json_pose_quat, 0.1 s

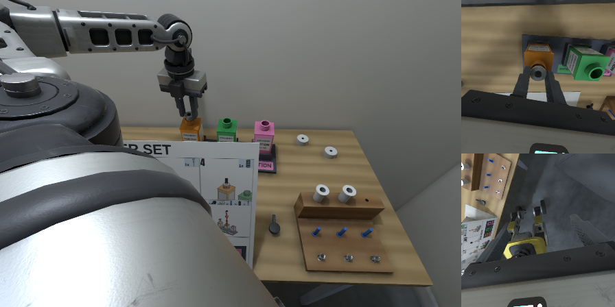R 276 -170 404, 0 0 -100, 0 -100 0, 110. L 295 515 160, 0 0 -100, 58 -81 0, 27. Base. Head 52 49. Camera 89 61 534, 41 52 -75, 78 -62 0
{"right": {"position": [0.276, -0.170, 0.404], "rotation": [0.001, 1.000, -0.001, 0.001], "gripper": 0.110}, "left": {"position": [0.295, 0.515, 0.160], "rotation": [0.000, -0.952, -0.307, 0.001], "gripper": 0.027}, "base": [0.000, 0.000, 0.000], "head": [0.900, 0.850]}

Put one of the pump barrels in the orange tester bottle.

{"left": {"position": [0.295, 0.515, 0.154], "gripper": 0.000}, "head": [0.898, 0.849]}
